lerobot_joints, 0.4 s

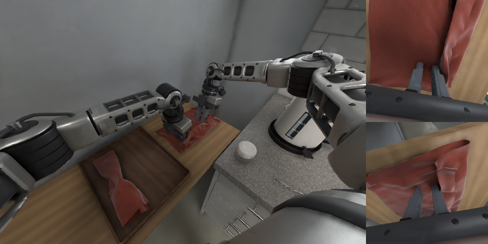R joints 86 44 -106 64 -60 77 -100, 499 -269 17, -20 34 -92, -92 -40 5, 20. L joints 75 -10 -90 63 -102 76 6, 438 -150 15, 2 -17 -99, -92 -40 5, 17. Torso joints 477. Base. Head -22 45. Camera 115 -30 443, 66 -27 -71, -37 -93 0
{"right_j1.pos": 85.8, "right_j2.pos": 43.8, "right_j3.pos": -106.4, "right_j4.pos": 64.1, "right_j5.pos": -60.5, "right_j6.pos": 76.9, "right_j7.pos": -99.9, "right_grip.pos": 18, "left_j1.pos": 75.5, "left_j2.pos": -9.5, "left_j3.pos": -90.1, "left_j4.pos": 62.7, "left_j5.pos": -101.9, "left_j6.pos": 75.8, "left_j7.pos": 6.1, "left_grip.pos": 16, "t1.pos": 477.1, "forward.pos": 0.0, "left.pos": 0.0, "turn_left.pos": 0.0, "pan.pos": -22.0, "tilt.pos": 45.0}

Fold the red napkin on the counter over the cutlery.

{"right_j1.pos": 85.9, "right_j2.pos": 44.9, "right_j3.pos": -106.6, "right_j4.pos": 65.9, "right_j5.pos": -61.0, "right_j6.pos": 76.5, "right_j7.pos": -99.2, "right_grip.pos": 26, "left_j1.pos": 75.4, "left_j2.pos": -9.6, "left_j3.pos": -90.3, "left_j4.pos": 63.2, "left_j5.pos": -101.9, "left_j6.pos": 75.9, "left_j7.pos": 6.8, "left_grip.pos": 23, "t1.pos": 476.8, "forward.pos": 0.0, "left.pos": 0.0, "turn_left.pos": 0.0, "pan.pos": -22.0, "tilt.pos": 45.0}
